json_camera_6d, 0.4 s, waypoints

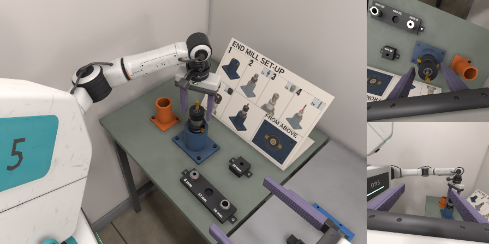R 107 149 529, -65 -53 55, 76 -49 42, 128. L 44 -31 998, 1 65 76, -93 -27 24, 72. Camera 918, -1 -65 -76
{"right": {"position": [0.107, 0.149, 0.529], "rotation": [-0.044, -0.694, -0.718, 0.763, -0.488, 0.425], "gripper": 0.128}, "left": {"position": [0.044, -0.031, 0.998], "rotation": [-0.362, 0.715, -0.598, -0.932, -0.269, 0.242], "gripper": 0.072}}

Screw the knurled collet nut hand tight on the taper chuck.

{"right": {"position": [0.107, 0.149, 0.529], "rotation": [-0.044, -0.694, -0.718, 0.763, -0.488, 0.425], "gripper": 0.128}, "left": {"position": [0.043, -0.055, 0.966], "rotation": [-0.360, 0.723, -0.590, -0.933, -0.264, 0.245], "gripper": 0.072}}
